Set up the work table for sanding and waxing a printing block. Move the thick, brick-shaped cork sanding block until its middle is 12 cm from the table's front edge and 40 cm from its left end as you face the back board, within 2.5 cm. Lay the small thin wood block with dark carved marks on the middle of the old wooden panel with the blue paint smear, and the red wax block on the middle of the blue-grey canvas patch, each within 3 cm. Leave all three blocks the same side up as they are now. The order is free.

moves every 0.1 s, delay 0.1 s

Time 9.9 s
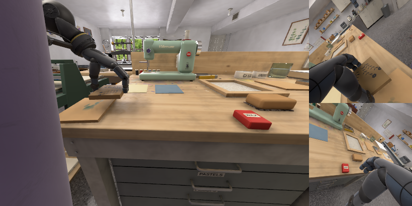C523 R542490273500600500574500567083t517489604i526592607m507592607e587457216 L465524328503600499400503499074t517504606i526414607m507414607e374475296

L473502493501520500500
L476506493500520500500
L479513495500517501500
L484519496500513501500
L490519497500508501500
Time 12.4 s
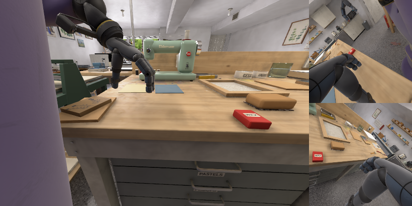C523 R569490251500600500585500552083t517489604i526592607m507592607e600447182 L493519317501600498403501525082t517511604i526408607m507408607e397477323

L554501487500495500500
L551499490501496500500
L551498490501496500500e556501522
L553498490500495499500
L555499491500496499500
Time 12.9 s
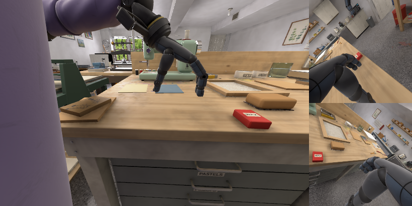C523 R569489251500600500585500552083t517489604i526592607m507592607e600447182 L521519312501600499402501517082t517511604i526408607m507408607e427478337

L556499492500496500500
L554499492501496500500
L551499491501496500500
L548501490500496500500e551499494
L542501491500497499500e543498492
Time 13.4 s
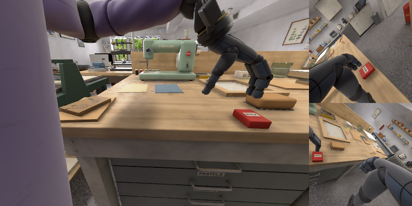C523 R569489251500600500585500552083t517489604i526592607m507592607e600447182 L550520307500600498401500510082t517511604i526408607m507408607e458479337

L535500494501497499500
L520500496
hold
L499499500
hold
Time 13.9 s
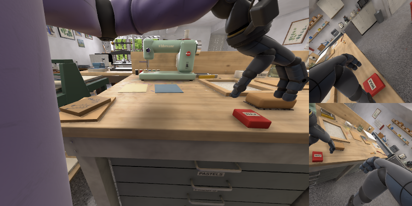C523 R569489251500600500585500552083t517489604i526592607m507592607e600447182 L560521306500600499400500508082t517511604i526408607m507408607e467478335

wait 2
R499498499
hold
R499498498
hold
R499498499
hold
L499505498t500490502i500512500m500512500
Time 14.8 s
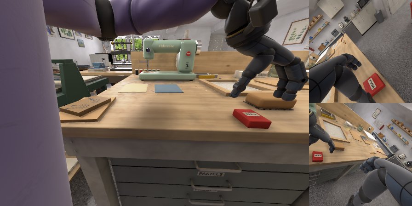C523 R569489251500600500585500552083t517489604i526592607m507592607e600447182 L560521306500600499400501508082t517511604i526408607m507408607e467479335

L499516497
L500523497t500491501i500511500m500511500
L499523497t500495500i500504500m500504500
L499520498t500497500i500504500m500504500
L499516498i500500499m500499500
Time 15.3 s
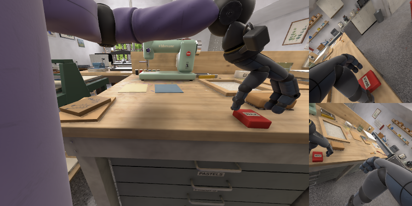C523 R569489251500600500585500552083t517489604i526592607m507592607e600447182 L560530305500600499400500508065t517500606i526420607m507420607e467484335

R499499499 L500510499t500495501i500505500m500503500
Lt500498500i500501500m500501500
Lt500493500i500506500m500503500
Lt500486500i500511499m500505500
L499499499t500499500i500502500m500501500
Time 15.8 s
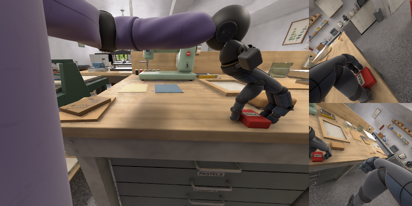C523 R569489251500600500585500552083t517489604i526592607m507592607e600447182 L560534305500600499400500508056t517495606i526424607m507424607e467486334

Lt500499499i500505500m500505500
Lt500500499i500505500m500505500
Lt500499499i500505500m500505500
Lt500496500i500505500m500505500
Lt499495500i500505500m500505500
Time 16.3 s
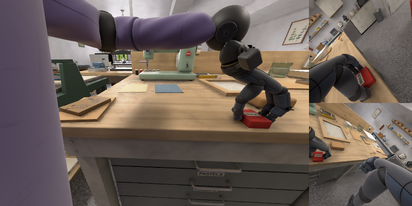C523 R569489251500600500585500552083t517489604i526592607m507592607e600447182 L560534305500600499400501508043t517490605i526431607m507431607e467486334

Li500505500m500505500
L499495499t500496500i500503500m500501500
L500488499t501487499i500508498m500504499
L498479501t502478496i500513496m500507498
L495470504t502476496i500515496m500508498
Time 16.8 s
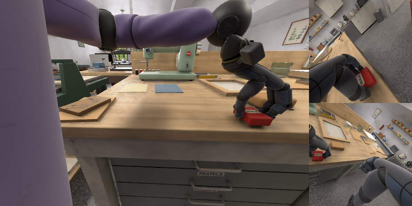C523 R569489251500600500585500552083t517489604i526592607m507592607e600447182 L560530305500600499400501508039t517488606i526434607m507434607e467484335

L494473505t502476495i500516495m500509498e495485502
L496485503i500517495
hold
hold
hold
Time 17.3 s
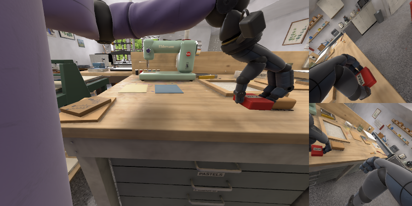C523 R569490251500600500585500552083t517489604i526592607m507592607e600447182 L559524307500600499400500508038t517488606i526434607m507434607e465480335

L492498516
L483498533
L475499543499500500500
L472500545
L473500547
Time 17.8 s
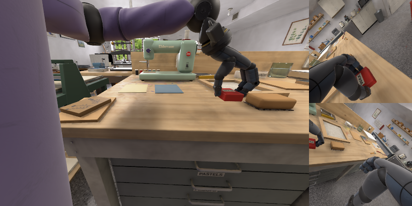C523 R569489251500600500585500552083t517489604i526592607m507592607e600447182 L550524323500600498400501508038t517488606i526434607m507434607e453481338

L474499548e474499502
L474497549e478498501
L474496548e482500501
L473497550e485502500
L472498551e489502500
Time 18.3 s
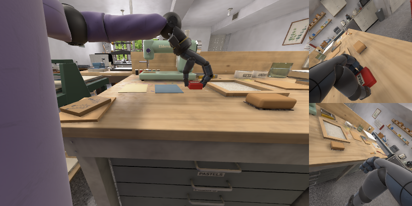C523 R569489251500600500585500552083t517489604i526592607m507592607e600447182 L536523350500600498400501508038t517488606i526434607m507434607e440481339

L471498550e492501499
L472498548
L473500547
L475506543
L482514530
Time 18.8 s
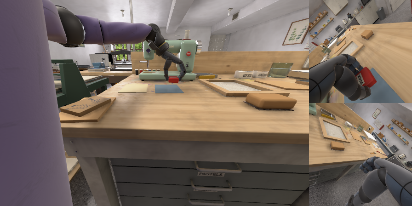C523 R569489251500600500585500552083t517489604i526592607m507592607e600447182 L521524377501600498400501508038t517488606i526434607m507434607e438483338

L490520516
L496520505
L499516501
L500508499
L501501498501500500500
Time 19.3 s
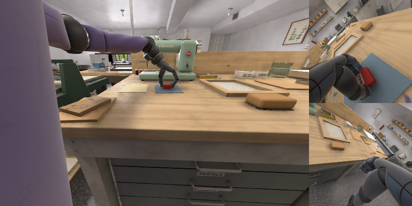C523 R569489251500600500585500552083t517489604i526592607m507592607e600447182 L519534381500600498400501508038t517488606i526434607m507434607e440487338

L500499498
hold
Lt501482497i500513497m500507499
Lt500494499i500504499m500502499
L500497499t500501500i500499500m500499500
Lt500503500i500497500m500497500
L499493499t500505500i500495500m500495500
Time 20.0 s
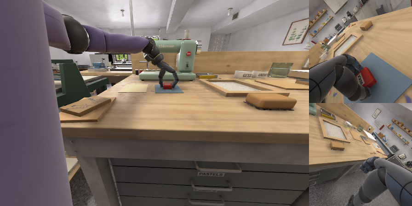C523 R569489251500600500585500552083t517489604i526592607m507592607e600447182 L519534381500600499400500508042t517490606i526432607m507432607e440487338

L499480499t500516499i500483499m500483499
L501468498500498500500t500520499i500479500m500479500e501485502
L506465494499491499500t500515499i500483500m500483500
L512470489499485499500
L520479484498483498500
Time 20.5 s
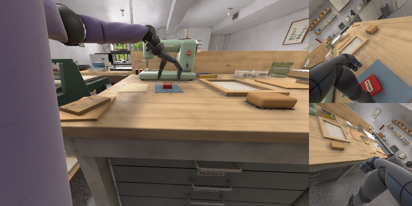C523 R569489251500600500585500552083t517489604i526592607m507592607e600446182 L521520379501600498400501496082t517509605i526411607m507411607e438480338

L527488480498482498500
L530494478498481498500
L531497477499481499500
L530498477498482499500
L529499476498482498500
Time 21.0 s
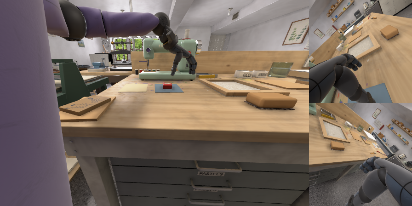C523 R569489251500600500585500552083t517489604i526592607m507592607e600447182 L537517369505600496407503463082t517509605i526410607m507410607e442478339

L530499476498482498500e522494499
L532499476498482498500
L533498476499481498500
L532498476499481499500
L531497476498481498500
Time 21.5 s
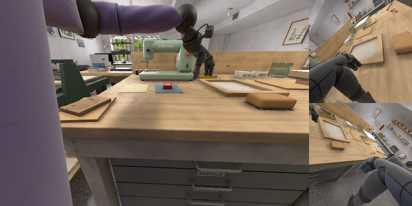C523 R569489251500600500585500552083t517489604i526592607m507592607e600447182 L554518357509599496425504434082t517509605i526410607m507410607e456476338

L530497476498482498500
L530499476498482498500e540497489
L531499476498482498500
L530499476499481499500
L530499476499481499500
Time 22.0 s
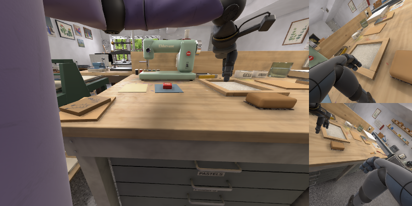C523 R569489251500600500585500552083t517489604i526592607m507592607e600447182 L570517344514599496452503413082t517509605i526410607m507410607e476474331

L530500475498482498500
L529500475498482498500
L528500477499482498500e542499467
L528500478499482499500
L527499479499483499500
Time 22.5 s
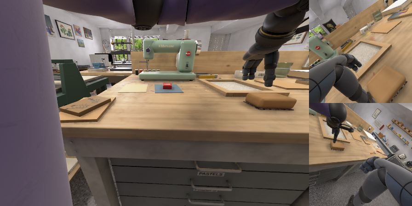C523 R569489251500600501585500552083t517489604i526592607m507592607e600447182 L587518332517598498484501401082t517509605i526410607m507410607e499475315

L524500481499486499500
L514499488499492499500
L503498496500497499500
hold
hold
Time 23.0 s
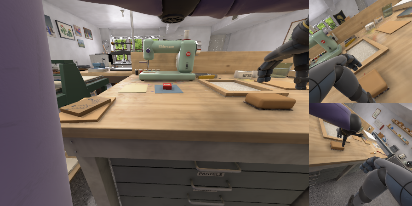C523 R569489251500600500585500552083t517489604i526592607m507592607e600447182 L594519327519598500498500400082t517509605i526410607m507410607e508476304

hold
hold
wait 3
L496510500
L495522501500501500500
L496526501
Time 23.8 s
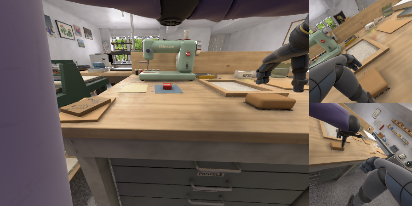C523 R569489251500600501585500552083t517489604i526592607m507592607e600447182 L593523327519598499497500400082t517509605i526410607m507410607e507478305

L497523500500501500500
L497518500
L497514501
L498506502
hold
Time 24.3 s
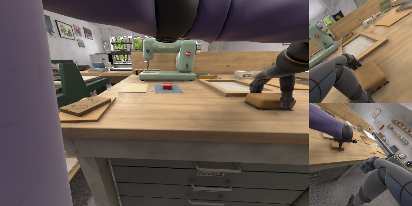C523 R569489251500600501585500552083t517489604i526592607m507592607e600447182 L592533328518598499496500400082t517509605i526410607m507410607e507483306

L499499499
hold
Lt500493501i500504500m500504500
Lt500492501
Li500504500m500504500
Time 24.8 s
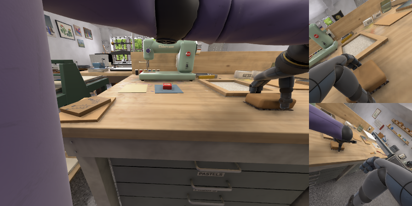C523 R569489251500600501585500552083t517489604i526592607m507592607e600447182 L592533328518598499496500400075t517504606i526413607m507413607e507484305

Lt500495500i500504500m500504500
Lt500496500i500504500m500504500
Lt500496500i500504500m500504500
Lt500496500i500504500m500504500
Lt500495500i500504500m500504500
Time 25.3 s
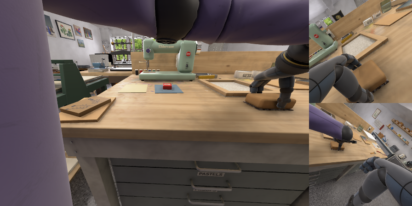C523 R569489251500600501585500552083t517489604i526592607m507592607e600447182 L592533328519598499496500400062t517497606i526419607m507419607e507484305

Li500504500m500504500
Lt499500500i500500499m500499500
Lt500492500i500506500m500503500
Lt501482499i500512499m500506500
L498497499t501476498i500517499m500509500
L498491499
L497484499t501476497i500518498m500510499
L493475499e496485507
L490471499
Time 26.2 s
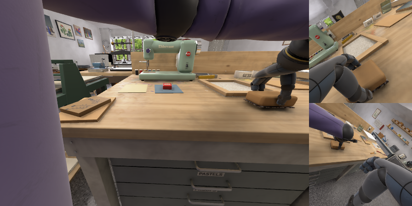C523 R569489251500600501585500552083t517489604i526592607m507592607e600447182 L592529328518598499496500400058t517494606i526421607m507421607e506480307

L492479500
L496492499
hold
hold
L483498499500502500500
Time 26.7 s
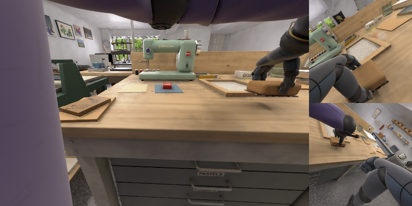C523 R569489251500600501585500552083t517489604i526592607m507592607e599447182 L590522328519598499496500400058t517495606i526421606m507421606e504477309

L467497499500505500500
L455496501500506500500
L451497500500506500500
L448497498500507500500e454497532
L447498496500507500500e453497527
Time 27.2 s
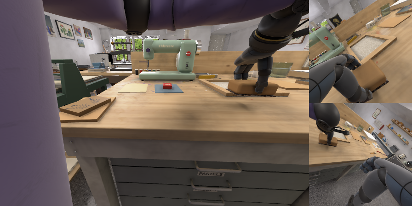C523 R569489251500600501585500552083t517489604i526592607m507592607e600447182 L568521327519598498485501401058t517495606i526421606m507421606e483476327

L446498496500507500500e453498523
L446499496499507501500
L450503497499507501500
L455508497500506500500
L467516497500505500500
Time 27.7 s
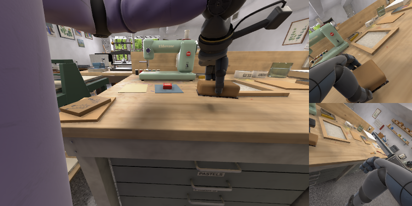C523 R569489251500600500585500552083t517489604i526592607m507592607e600447182 L542523326519598496473501404058t517495606i526421606m507421606e458477337

L482522498500503501500
L493522499500502501500
L497516500e499506500
L499508499e501501500
hold
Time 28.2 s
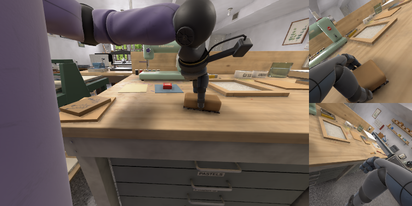C523 R569489251500600500585500552083t517489604i526592607m507592607e600447182 L537533326518598495470500405058t517495606i526421606m507421606e454481338

hold
hold
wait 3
L501498499t502476498m500509500
hold
hold
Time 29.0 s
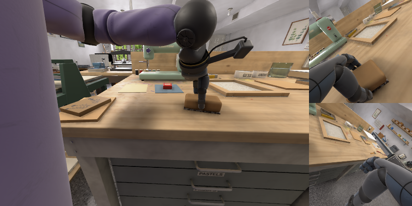C523 R569489251500600500585500552083t517489604i526592607m507592607e600447182 L537533325518598495470500405058t517495606i526421606m507421606e454481338

L499499499
Lt502480498i500514499m500507500
Lt501493500i500505500m500503500
L499498499t500501500i500499500m500499500
L499497499t500503500i500497500m500497500
L499494500t500505500i500495500m500495500
L498485500t500514498i500487500m500489500
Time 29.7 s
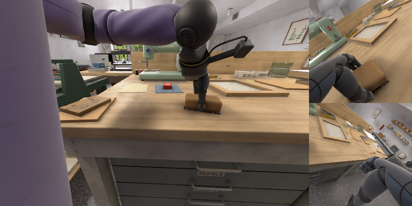C523 R569489251500600500585500552083t517489604i526592607m507592607e600447182 L537532326518598495470500405064t517498606i526418606m507418606e454481338

L497475499t500514498i500489500m500489500
L495465496t500510498i500493500m500493500
L493459493
L490462487e498481500
L488467481e500482499
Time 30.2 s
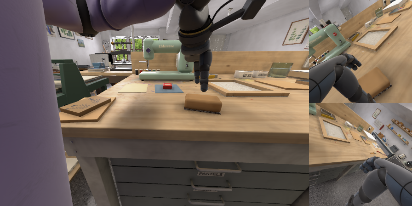C523 R569489251500600500585500552083t517489604i526592607m507592607e600447182 L534515323518598495470501405082t517511604i526408607m507408607e452473338

L488476479e502487499
L490483480
L493491488
hold
hold
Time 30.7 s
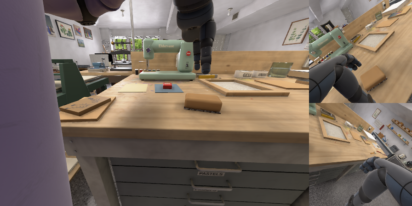C523 R569489251500600500585500552083t517489604i526592607m507592607e600447182 L530507316518598495470501405082t517511604i526408607m507408607e453468338

hold
hold
hold
hold
hold
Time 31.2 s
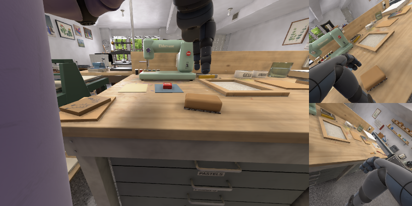C523 R569489251500600500585500552083t517489604i526592607m507592607e600447182 L530507316518598495470500405082t517511604i526408607m507408607e453468338

hold
hold
hold
hold
hold
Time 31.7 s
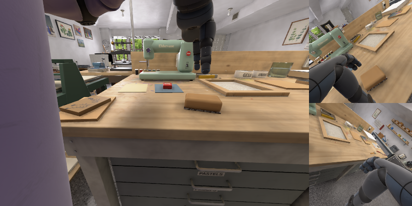C523 R569489251500600500585500552083t517489604i526592607m507592607e600447182 L530507316518598495470500405082t517511604i526408607m507408607e453468338

done
